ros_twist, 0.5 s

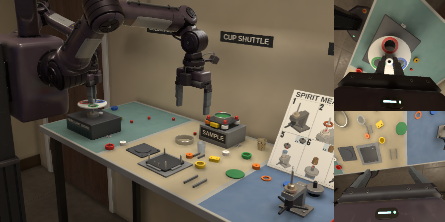R 362 -495 1120, 0 0 -100, 0 -100 0, 110. L 361 122 1008, 0 0 -100, 86 51 0, 21. Base. Camera -482 -1312 1485, 64 71 -31, 74 -67 1

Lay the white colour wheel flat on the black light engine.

right_twist: {linear: {x: 0.000, y: 0.000, z: 0.000}, angular: {x: 0.00, y: 0.00, z: 0.00}}
right_gripper: {position: 0.110}
left_twist: {linear: {x: 0.000, y: 0.001, z: -0.017}, angular: {x: 0.00, y: 0.00, z: 0.00}}
left_gripper: {position: 0.000}
cmd_vel: {linear: {x: 0.000, y: 0.000}, angular: {z: 0.000}}
